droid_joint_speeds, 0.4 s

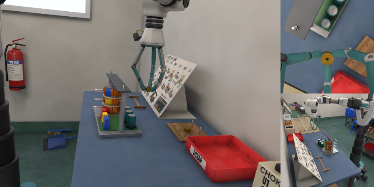R joints 94 68 -93 96 -90 89 -138, 500 -358 193, 1 0 -100, 97 -24 1, 21, tips 0 -17 199, 15 8 199, -15 9 199. Torso joints 413. Base. Camera 97 -971 373, 50 82 -27, 86 -50 9

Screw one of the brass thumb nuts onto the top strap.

[0.18, 0.15, -0.01, 0.50, 0.09, 0.12, -0.61, 0.96, 0.000, 0.000, 0.000, 0.000, 0.000, 0.000, 0.000, 0.000, 0.000, -0.003, 0.000, 0.000, 0.000]
